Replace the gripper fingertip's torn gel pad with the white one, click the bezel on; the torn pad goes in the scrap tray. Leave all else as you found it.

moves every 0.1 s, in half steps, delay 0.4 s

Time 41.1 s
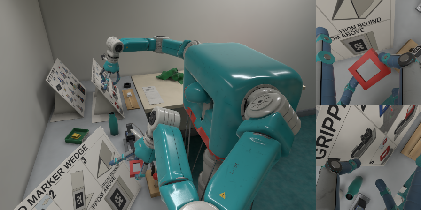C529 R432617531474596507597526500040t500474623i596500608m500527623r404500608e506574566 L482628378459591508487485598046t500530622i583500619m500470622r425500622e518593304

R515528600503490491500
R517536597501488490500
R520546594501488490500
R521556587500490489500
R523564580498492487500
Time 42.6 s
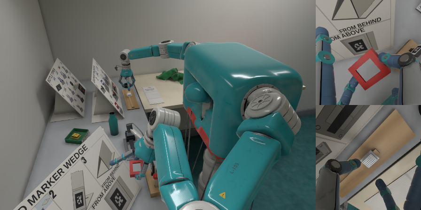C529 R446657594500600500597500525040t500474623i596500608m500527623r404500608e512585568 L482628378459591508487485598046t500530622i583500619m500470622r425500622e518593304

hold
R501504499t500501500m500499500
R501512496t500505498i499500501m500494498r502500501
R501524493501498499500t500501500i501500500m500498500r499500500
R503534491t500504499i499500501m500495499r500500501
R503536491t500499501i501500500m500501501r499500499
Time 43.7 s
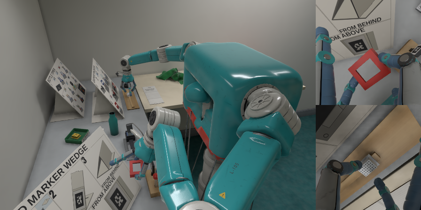C529 R446666593501600500596499526033t500477622i597500608m500523622r405500609e510591565 L482628378459591508487485598046t500530622i583500619m500470622r425500622e518593304

hold
Rr498500498
Rt500504500m500496500r497500497
Rt500505500m500490500
Rt500505500m500493500
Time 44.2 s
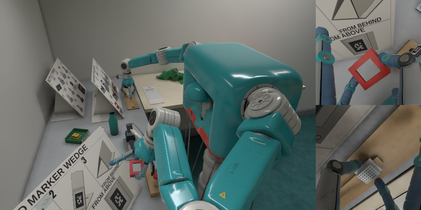C529 R446669592500600500596500526036t500476623i597500608m500525623r407500611e509592564 L482628378459591508487485598046t500530622i583500619m500470622r425500622e518593304

Rt500505500m500495500
Rt500505500m500496500
Rt500503499i499500501m500494498r497500497
Rt500508496i496500503m500487494r499500499
Rt500512493i495500504m500481489r502500501
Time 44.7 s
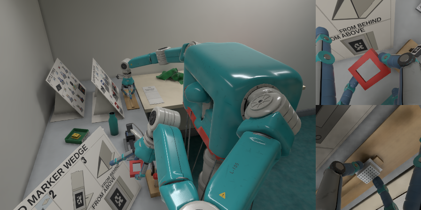C529 R446669592500600500596500526024t500480623i597500608m500518623r407500612e509592564 L482628378459591508487485598046t500530622i583500619m500470622r425500622e518593304

Rt500513493i495500504m500481489r504500503
R501488501t500513493i495500504r504500503
R501476499i495500504m500481490r503500502
R501458493501498501500i495500504
R500444483501498504500i494500504
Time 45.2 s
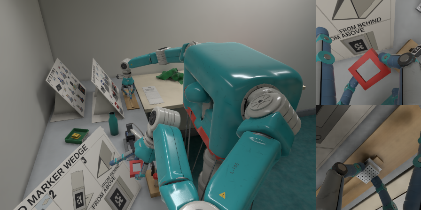C529 R446669592500600500596500526018t500483623i593500611m500515622r410500614e509592564 L482628378459591508487485598046t500530622i583500619m500470622r425500622e518593304

R495434462502498507500
R492430439504496510500i495500503r498500499e537454525
R492428425506496511500i495500503
R491424420507496513500
R491426420507494513500
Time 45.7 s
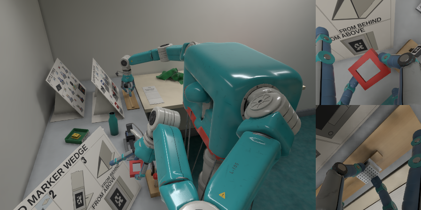C529 R446660590498600501596501527018t500484622i586500617m500515622r417500619e514584569 L482628378459591508487485598046t500530622i583500619m500470622r425500622e518593304

R491428417506494511500
R491438411504494510500
R493448404503494508500
R497464400500494506500
R498476395497494503500
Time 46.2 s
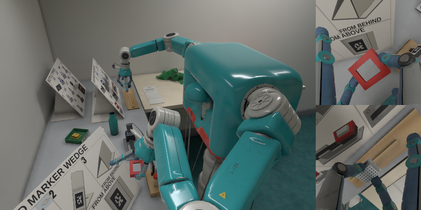C529 R444641570488599508594509532018t500484622i580500620m500515622r415500618e521571573 L482628378459591508487485598046t500530622i583500619m500470622r425500622e518593304

R498488393496494501500
R498494393496492501500
R499498391494492500500
R501498392494492500500
R501500392494494500500
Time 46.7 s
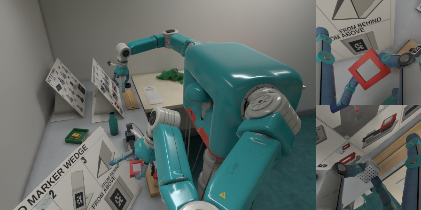C529 R442630540481598508592515538018t500484622i580500620m500515622r415500618e515572571 L482628378459591508487485598046t500530622i583500619m500470622r425500622e518593304

R499498391494494500500
R499498391494492500500
R501498392494492500500
R502498391494494500500
R502498391494494503500
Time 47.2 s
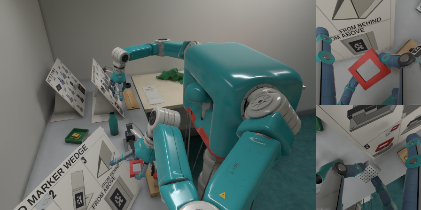C529 R442630514481598503589516542018t500484622i580500620m500515622r415500618e502584562 L482628378459591508487485598046t500530622i583500619m500470622r425500622e518593304

R502498391494492503500
R501498392496492501500
R501498392494492500500
R501498392494492500500
R499498394496494501500
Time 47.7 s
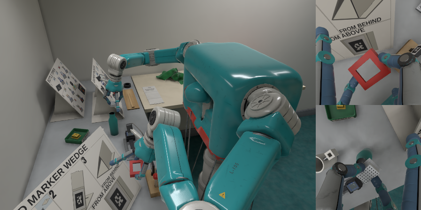C529 R442630482479598496585520548018t500484622i580500620m500515622r415500618e486592546 L482628378459591508487485598046t500530622i583500619m500470622r425500622e518593304

R501496395494494503500
R503496408494494503500
R503498425496494501500
R500498448
R502496469499498501500
